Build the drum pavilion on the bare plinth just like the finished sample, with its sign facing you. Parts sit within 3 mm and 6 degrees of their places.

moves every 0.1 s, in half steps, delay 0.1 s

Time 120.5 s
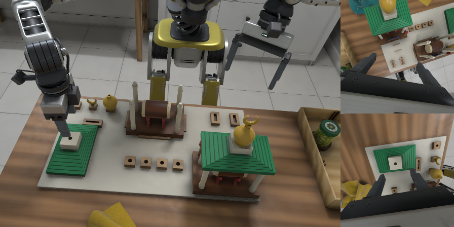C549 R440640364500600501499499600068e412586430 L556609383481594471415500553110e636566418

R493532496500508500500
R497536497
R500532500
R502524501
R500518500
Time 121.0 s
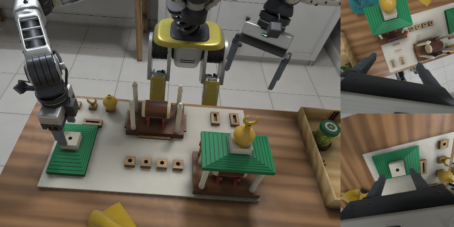C549 R439648363500600501503499600068e412589430 L556609383481594471415500553110e636566418

R498512499
R500506500
hold
hold
hold
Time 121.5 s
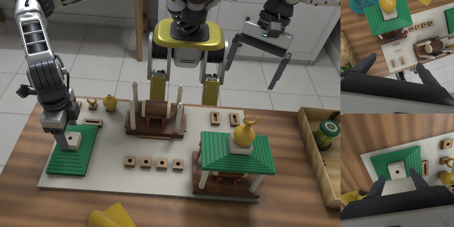C549 R439650363500600500503500600068e413590430 L556609383481594471415500553110e636566418

hold
R500504500
R500510500500502500496
R502518501
R502524501
R500528500e500502500
R497526500500500500496
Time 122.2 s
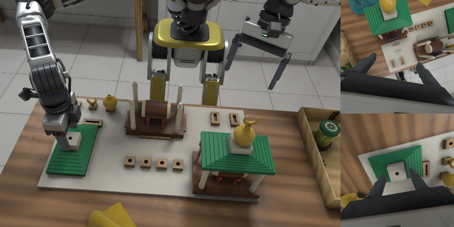C549 R439655363500600500504500600064e413591430 L556609383481594471415500553110e636566418

R498518499
R500512500
R500508500
hold
hold
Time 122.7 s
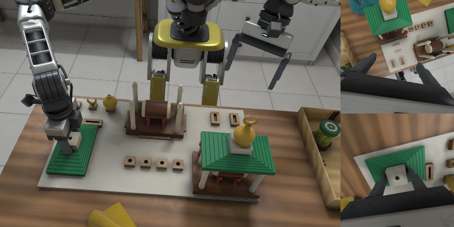C549 R439659363500600500504500600060e413592429 L556609383481594471415500553110e635567418

hold
R500498500500500500460
hold
hold
R500500500
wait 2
R500496500
R500490500
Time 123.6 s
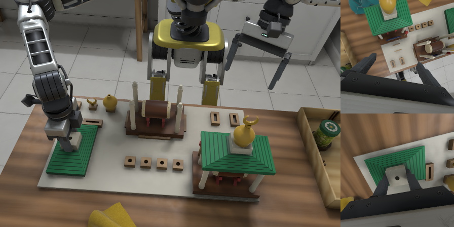C549 R439659363500600500504500600046e413592429 L556609383481594471415500553110e635567418

R500482500
R500474500
R500462500500496500500
R502452501500492500500
R504440501500486500500
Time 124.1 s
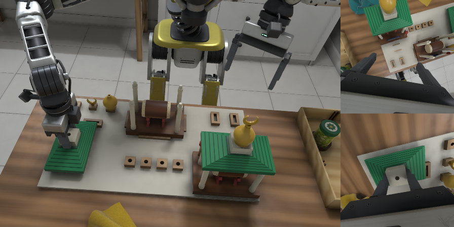C549 R439652363500600500502500600046e412589430 L556609383481594471415500553110e635567418

R505432504500480500500
R503424505500476500500
R503420505500472500500
R506424505500470500500
R510432506500470500500
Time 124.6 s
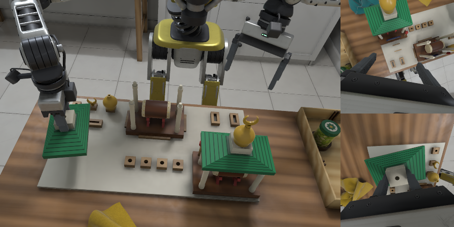C549 R440632365500600500480500598046e412583431 L556609383481594471415500553110e635567418

R518442510500470500500
R521452513500470500500
R527460515500468500500
R531468516500466500500
R537472516500464500500
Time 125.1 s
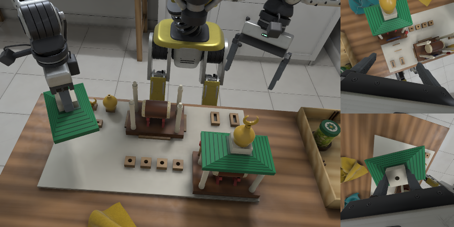C549 R446619368500600500452500588046e412579430 L556609383481594471415500553110e635567418

R539474515500466500500
R544478519500466500500e508486491
R550484522500466500500
R560492525501466498500
R566498528503466500500
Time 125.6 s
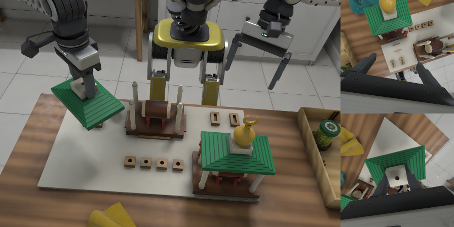C549 R458613373500600499426500567046e415576427 L556609383481594471415500553110e635566418

R570500529502466501500
R572498530500466500500
R572498530498464499500
R570498529500464500500e527490475
R570500529501466498500
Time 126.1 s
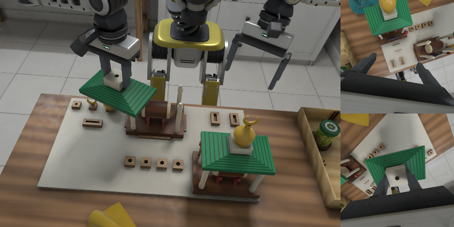C549 R477613381500600499408500539046e421575420 L556609383481594471415500553110e635567418

R570500529501466498500
R566498528500468500500
R562500527500470500500
R548506520500476500500
R532512515500484500500
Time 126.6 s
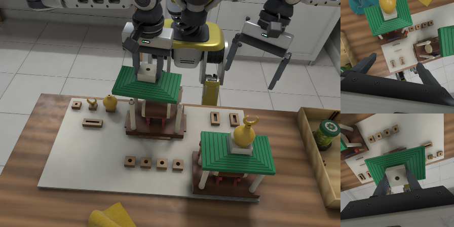C549 R495613388500600500400500509046e430574413 L556609383481594471415500553110e635567418

R516516509500492500500 L500500500
R506520505
R500520503
R498518499
R500514497
